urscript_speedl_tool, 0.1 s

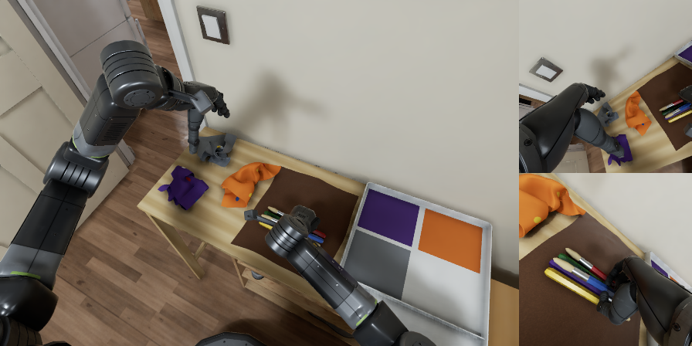R 66 762 340, 0 100 0, 48 0 88, 3, tips 18 33 107, 18 58 108, 7 45 64, -10 42 57, -22 41 52. L -128 429 427, 0 100 0, -47 0 -88, 96, tips 15 12 123, 21 -106 124, 4 -106 125, -13 -107 122, -28 -104 102. Base. Camera 1613, -4 81 58, 100 5 0

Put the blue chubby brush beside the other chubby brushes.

speedl(in_tool([0.000, 0.000, 0.000, 0.00, 0.00, 0.00]), a=5) # right
rq_move(245) # right
set_thumb([0.000, -0.010, -0.010]) # right
set_index([0.000, 0.021, 0.000]) # right
set_middle([0.000, 0.000, 0.000]) # right
set_ring([0.000, 0.000, 0.000]) # right
set_little([0.000, 0.000, 0.000]) # right
speedl(in_tool([0.000, 0.000, 0.000, 0.00, 0.00, 0.00]), a=5) # left
rq_move(0) # left
set_thumb([0.000, 0.000, 0.000]) # left
set_index([0.000, 0.000, 0.000]) # left
set_middle([0.000, 0.000, 0.000]) # left
set_ring([0.000, 0.000, 0.000]) # left
set_little([0.000, 0.000, 0.000]) # left
set_base([0.000, 0.000, 0.00])
